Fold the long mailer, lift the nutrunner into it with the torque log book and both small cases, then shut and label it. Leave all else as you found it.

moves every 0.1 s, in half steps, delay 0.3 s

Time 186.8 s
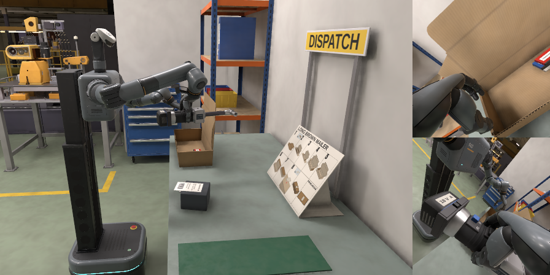C519 R474592587499600501464499593043t517520623i527579624m506580625r484588621e403558544 L453632725501600501401501484052t517488624i527419624m506419625r484419621e362609775

R493492504500504500500i500483497r498496500 L457494592
R488510515498518501500i500483497r498496500 L473496558
R480528523496530501500i500483497r498496500 L489498525
R478536528497536503500i500483497r498496500
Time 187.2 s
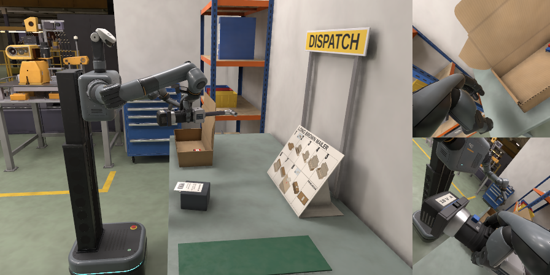C519 R474592587499600501464499593043t517520623i526579624m506580625r484588621e403558544 L443630747501600501401501483052t517488624i527419624m506419625r484419621e339600780

R477536533497540503500i500483497r498496500
R478534541497540503500i500483497r498496500
R479528551497540503500i500483497r498496500
R480524559496540506500i500483497r498496500
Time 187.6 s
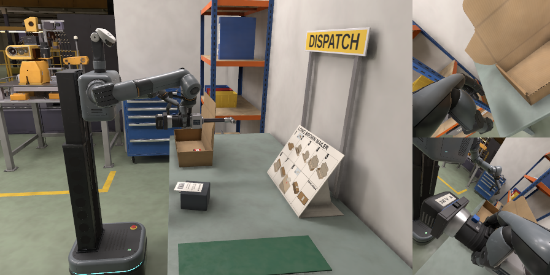C519 R471600592497600498486501599043t517520623i527579624m506580625r484588621e396556541 L441630752501600501401501483052t517488624i527419624m506419625r484419621e333598780

R481524563496540506500i500483497r498496500
R484524566496540506500i500483497r498496500
R486520572495540504500i500483497r498496500
R487516580497538503500i500483497r498496500
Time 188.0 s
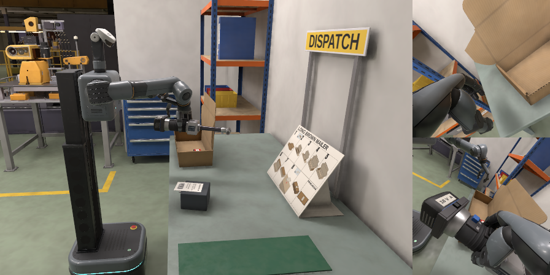C519 R466609603492600496517505598043t517520623i527579624m506580625r484588621e391554539 L441630752501600501401501483052t517488624i527419624m506419625r484419621e333598780

R489514586497538503500i500483497r498496500
R490514590494538502500i500483497r498496500
R492512591494536502500i500483497r498496500e552536523
R494510590496534501500i500483497r498496500e559536533
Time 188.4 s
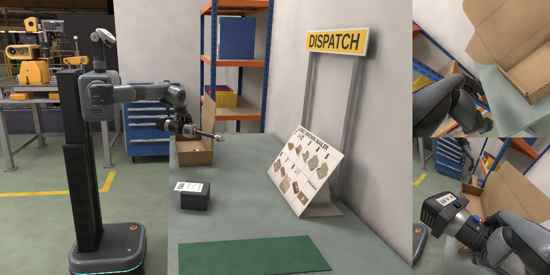C519 R463616618486599495545510589043t516520623i527579624m506580625r484588621e393556540 L441630752501600501401501483052t517488624i527419624m506419625r484419621e333598780

R496508590496534499500i500483497r498496500
R496506590497532497500i500483497r498496500
R499504591496532495500i500483497r498496500
R499504591496532495500i500483497r498496500
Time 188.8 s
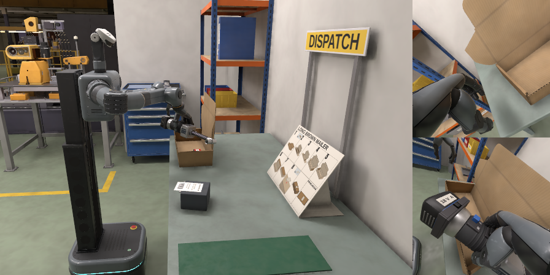C519 R462621638482598495567516572043t516520623i527579624m506580625r484588621e404565545 L441630753501600501401501483052t517488624i527419624m506419625r484419621e333599780

R501502590496530495500i500483497r498496500
R502502590497530492500i500483497r498496500
R506502589498530488500t504530491i500483497r498496500
R506502589499528485500i500483497m500489497r498496500 L496498499
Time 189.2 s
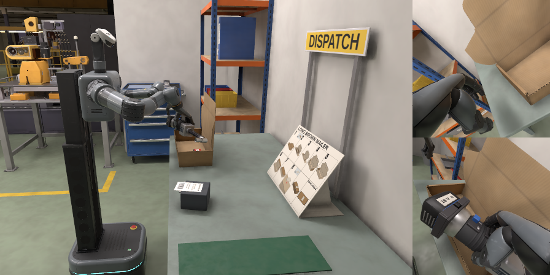C519 R462625657482598496583518553043t516520623i527579624m506580625r484588621e419576557 L441630753501600501401501483052t517488624i527419624m506419625r484419621e333599780

R506502589503528482500i500483497r498496500
R508504586503530478500i500483497r498496500
R507502578503526478500i500483497r498496500
R502496546502514487500i500483497r498496500
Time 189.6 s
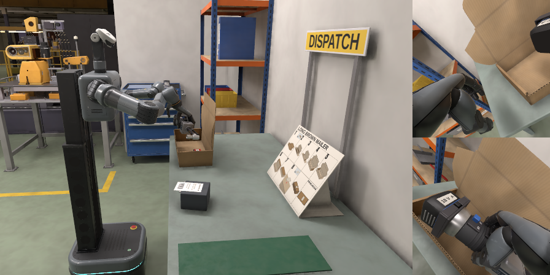C519 R464628676488599498594512532043t517520623i527579624m506580625r484588621e430583577 L441630753501600501401501483052t517488624i527419624m506419625r484419621e333599780

R500490513502504493500i500483497r498496500
Ri500483497r498496500
Ri500483497r498496500
Rt502530491i500483497r498496500
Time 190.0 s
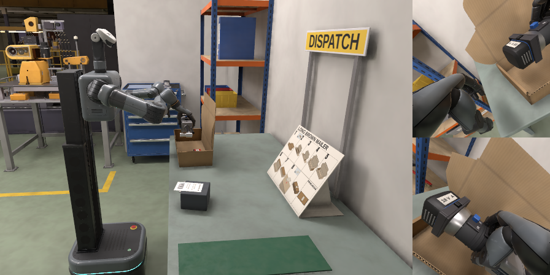C519 R466630690499600500598501517043t518520623i527579624m506579625r484587621e434588594 L441630753501600501401501483052t517488624i527419624m506419625r484419621e333599780

Ri500483497r498496500
R499488503i500483497r498496500 L499500503
R500488500i500483497r498496500
Ri500483497r498496500
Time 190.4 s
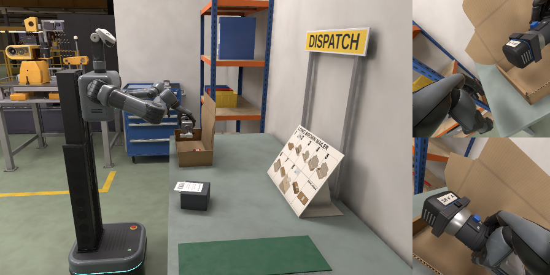C519 R466630689500600500598500517043t517520623i527579624m506579625r484587621e434588594 L441630753501600501401501483052t517488624i527419624m506419625r484419621e333599780

Ri500483497r498496500
Ri500483497r498496500
Ri500483497r497496500
R496506501i500483497r497496500
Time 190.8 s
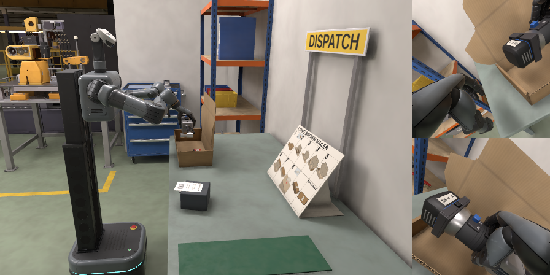C519 R466630689500600500598500518043t517520623i527579624m506579625r484587621e434588594 L442630753501600501401501483052t517488624i527419624m506419625r484419621e333599780

R494532502500502500500i500483497r497496500e495512504
R494550502i500483497r497496500e493518504
R497554503i500483497r497496500e493520504
R498556501i500483497r497496500e491522503
R497554499i500483497r497496500e490522501
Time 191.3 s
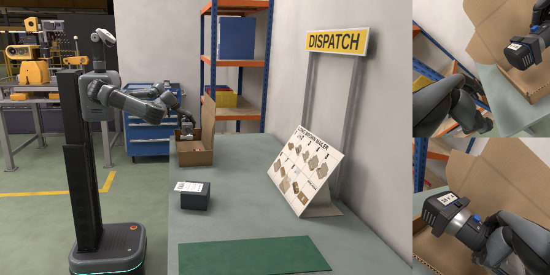C519 R466635690500600500599500517043t517520623i527579624m506579625r484587621e433589594 L441630753501600501401501483052t517488624i527419624m506419625r484419621e333598780

R496552499i500483497r497496500e491520503
R496546499i500483497r497496500e491520505
R497538499i500483497r497496500e492516503
R497528499i500483497r497496500e494512502
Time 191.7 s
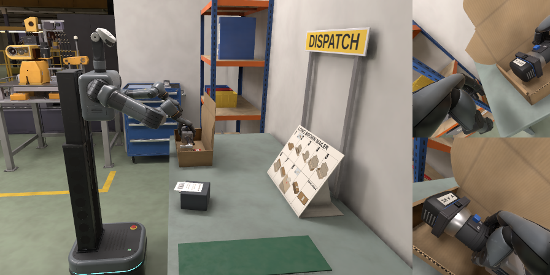C519 R466649690500600500599500517043t517520623i527579624m506579625r484587621e431595595 L442630753501600501401501483052t517488624i527419624m506419625r484419621e333598780

R497518499i500483497r497496500e497508503
R497514499i500483497r497496500e496506501
R497504499i500483497r497496500e498504501
R497494499i500483497r497496499
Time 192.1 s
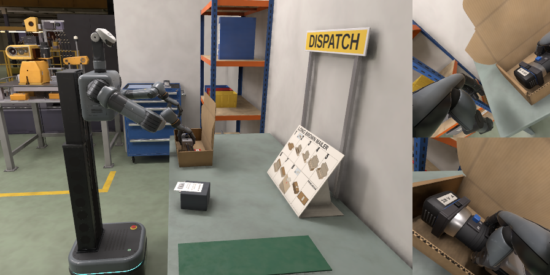C519 R466660690500600500599500517043t517520623i527579624m506579625r484587621e429599596 L442630753501600501401501483052t517488624i527419624m506419625r484419621e333598780

Ri500483497r497496500
Ri500483497r497496500
Rt502529491i500483497r497496500
Ri500483497r497496500
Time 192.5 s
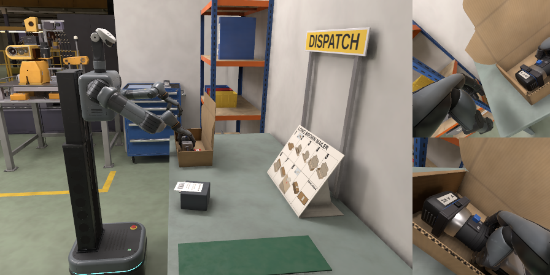C519 R466664690500600500599500517043t517520623i527579624m506579625r484587621e429600596 L442630753501600501401501483052t517488624i527419624m506419625r484419621e333599780

Ri500483497r497496500
Ri500483497r497496500
Ri500483497r497496500
Ri501483497r497496500
Ri501483497r497496500
Ri501483497r497496500
R497490499i501483497r497496500
R497494499i501483497r497496500
R497498499i501483497r497496500
R497498499i501484498r497496500
Ri501484498r497496500
Ri501484498r497496500
Ri501484498r497496500
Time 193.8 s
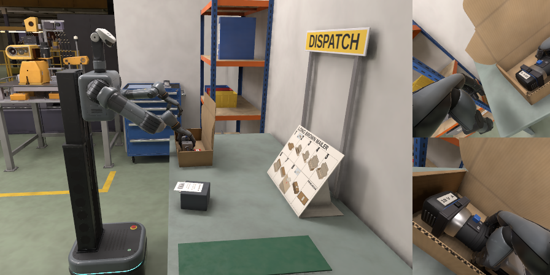C519 R466664690500600500599500517042t517520623i526579624m506579624r484587621e428601596 L441630753501600501401501483052t517488624i527419624m506419625r484419621e333598780

R499498498i501484498r497496500
R499502498i501484498r497496500
R499504498i501484498m500490498r497496500
R499504498i501484498r497496500
Ri501484498r497496500
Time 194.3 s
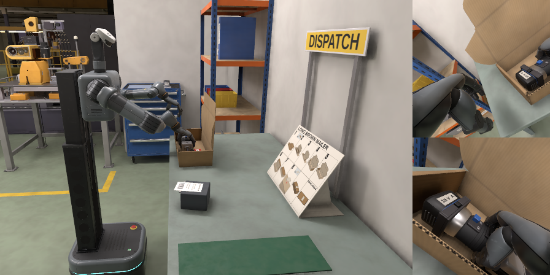C519 R466664690501600500599499517042t517521623i526579625m506579624r484587620e428601596 L441630753501600501401501483052t517488624i527419624m506419625r484419621e333598780

Ri501484497r497495500
Ri501484497r497495500
R500492500500500500500i501484497r497495500
Rt503528492i501485498r497495500
Ri501485498r497495500
Ri501485498r497495500
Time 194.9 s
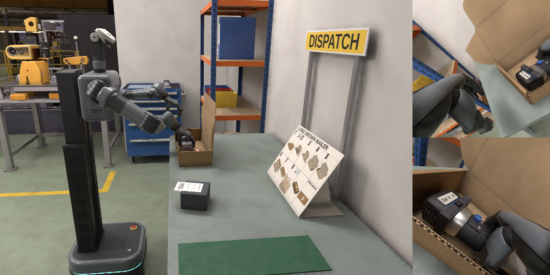C519 R466665690501600500599499517040t517522623i526578625m506578624r484587620e428601596 L441630753501600501401501483052t517488624i527419624m506419625r484419621e333599780

R497490499i501484498r497495500
Ri501484497r497495500
Ri501484497r497495500
Ri501484497r497495500
R497490499i501484498r497495500
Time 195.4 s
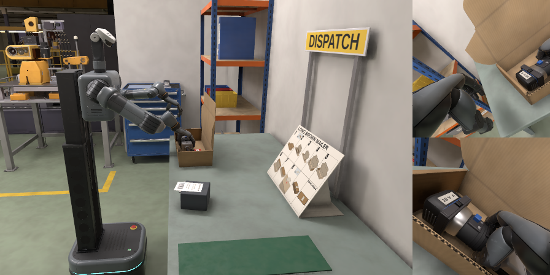C519 R465665690501600500599499517041t517522623i526578625m506579625r484587620e428601596 L441630753501600501401501483052t517488624i527419624m506419625r484419621e333599780

Ri501484498r497495500
Ri501484498r497495500
Ri501484497r497495500
Ri501484497r497495500
R497498499t501514497i501492499m500495499r498498500
Rt500501500i500500501m500500501r500501500
R497498499t500499500i500501500m500501500
Rt500499500i500501500m500502500r500502500
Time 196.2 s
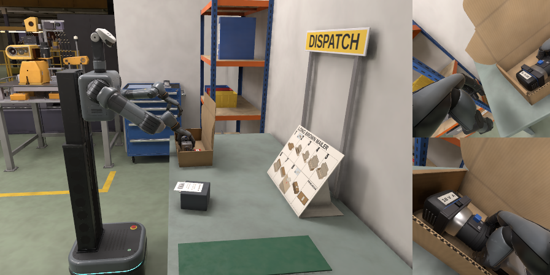C519 R465665690501600500599499517041t517521623i526578625m506579625r484587620e428601596 L441630753501600501401501483052t517488624i527419624m506419625r484419621e333598780

Rt500499500i500501500r500502500
Rt500498500i500502500m500503500r500503500
Rt500488500i501508500m500508500r499507500
Rt500484500i501513499m500511500r499509500
Rt500488500i501509499m500507499r499506500
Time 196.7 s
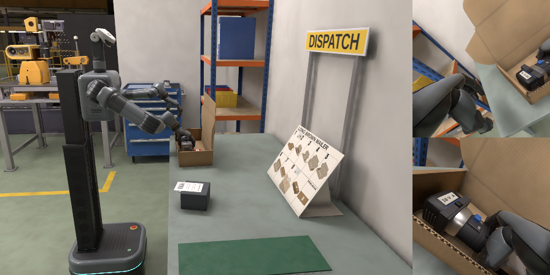C519 R465665690501600500599499517046t517519623i527582625m506581625r484590620e428601596 L441630753501600501401501483052t517488624i527419624m506419625r484419621e333598780

Ri500501500m500501500r500501500
Rt500499500r500498500
Ri500497500m500499500r500496500
Rr500496500
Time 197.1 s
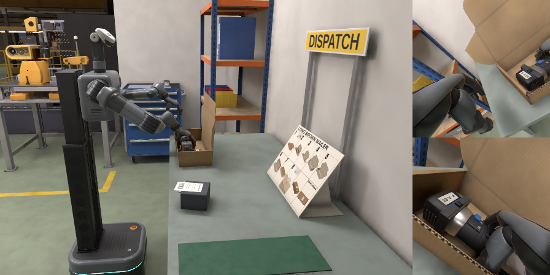C519 R465664690501600500599499517071t517504623i528593624m506591625r483598621e428601596 L441630753501600501401501483052t517488624i527419624m506419625r484419621e333598780

Rr500495501
Rr500495501
hold
R500486500r500498500
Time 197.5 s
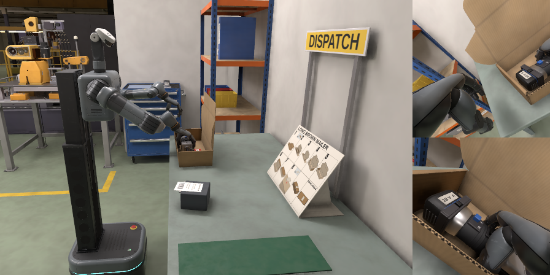C519 R465665690501600500599499517069t517504623i527589625m506589625r483594621e428601596 L441630753501600501401501483052t517488624i527419624m506419625r484419621e333599780

R503464501
R504438501
R502414499e516466492
R500396500498502501500e522456497
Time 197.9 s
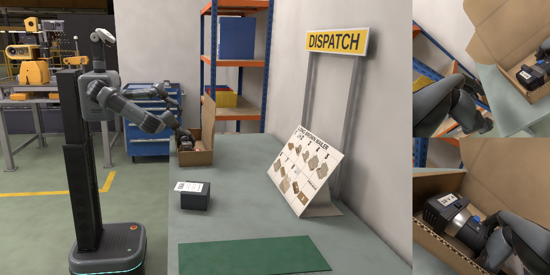C519 R465662690501600500599499517069t517504624i527589625m506590625r484590621e428601596 L441630753501600501401501483052t517488624i527419624m506419625r484419621e333599780

R502390499e522454503
R508388504494506494500e522454516
R516386505489510485500e523450532
R516386509490510476500e521450537
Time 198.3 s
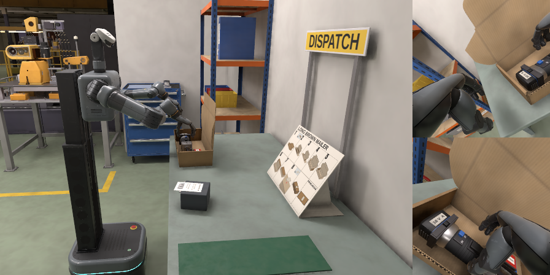C519 R466643690501600500599499516069t517504624i527589625m506590625r484589621e432594594 L441630753501600501401501483052t517488624i527419624m506419625r484419621e333599780

R512384511494508464500e518448528
R510384505500502456500e513450515
R513384500504498450500e509452497
R525388492509496451500e506452481
